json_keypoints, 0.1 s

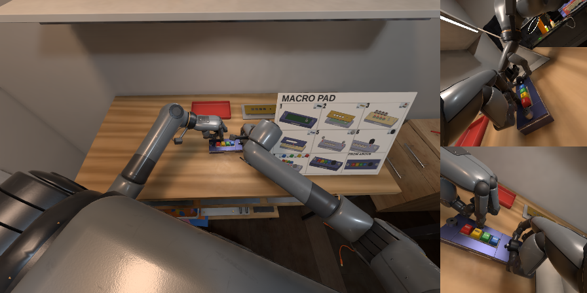R 522 86 24, -6 12 -99, 96 28 -2, 8, tips 17 29 107, 25 62 109, 6 44 67, -13 42 60. L 507 180 36, 20 -37 -91, -43 80 -42, 0, tips 23 -44 81, 24 -48 124, 6 -44 75, -13 -41 67. Head 22 56. Camera 114 26 595, 52 21 -83, 37 -93 0
{"right": {"points": [529.3, 70.9, 143.0, 509.0, 82.0, 24.5, 535.5, 89.7, 23.9], "thumb": [17.2, 28.9, 107.2], "index": [25.3, 62.3, 108.8], "middle": [5.6, 43.7, 67.4], "ring": [-13.4, 41.5, 60.1]}, "left": {"points": [483.1, 224.0, 145.1, 502.4, 188.1, 31.8, 511.0, 172.1, 40.1], "thumb": [23.1, -43.7, 80.6], "index": [23.6, -48.4, 124.3], "middle": [5.6, -43.7, 75.3], "ring": [-13.1, -40.6, 66.9]}, "head": [0.382, 0.978]}

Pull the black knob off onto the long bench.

{"right": {"points": [530.5, 71.3, 141.9, 513.6, 83.4, 23.3, 532.8, 89.0, 22.8], "thumb": [18.1, 31.6, 106.3], "index": [25.4, 58.4, 107.8], "middle": [5.6, 43.7, 67.3], "ring": [-13.2, 41.6, 60.6]}, "left": {"points": [484.1, 222.9, 138.5, 502.8, 187.8, 24.9, 511.5, 171.8, 33.0], "thumb": [23.4, -43.8, 80.6], "index": [23.5, -46.7, 124.3], "middle": [5.6, -43.6, 75.2], "ring": [-13.2, -40.6, 66.8]}}
